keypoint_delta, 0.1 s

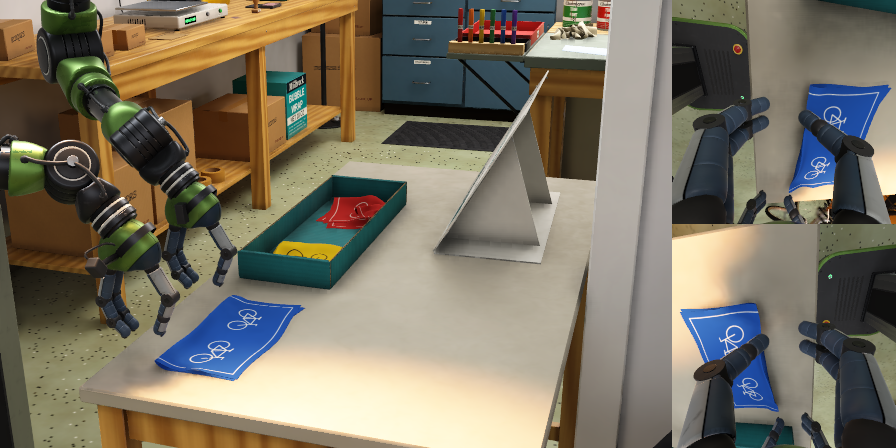R -280 574 1201, 9 100 -3, -94 10 33, 32, tips 0 -25 145, 12 24 147, -12 24 146. L -219 575 1376, 9 100 -3, 94 -9 -33, 32, tips 0 25 145, 12 -24 147, -12 -24 147. Base. Camera 621, 0 34 94, 100 1 0

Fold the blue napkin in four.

R501479499494503502485499506t500499500i500500500m500500500 L500480500494503501485499504t500500500i500500500m500500500 B500500500
